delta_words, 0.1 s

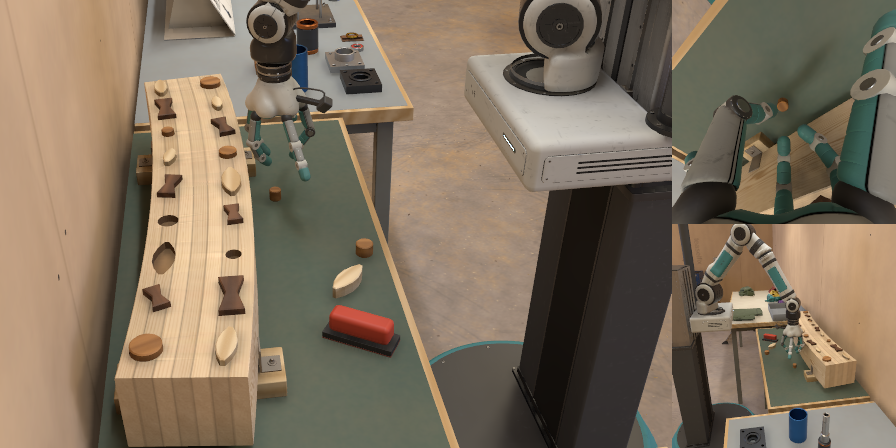R -103 722 1307, 1 100 0, -99 1 -14, 37, tips 0 -26 147, 113 -37 129, 15 21 147, -16 21 147, -113 -37 129. Base. Camera 826, 0 56 83, 100 0 0

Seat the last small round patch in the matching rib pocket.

R left 6 down 42 away 9 ccw 1 close 1t500500501i500500501m500500499r499500499l501500500 B500500500
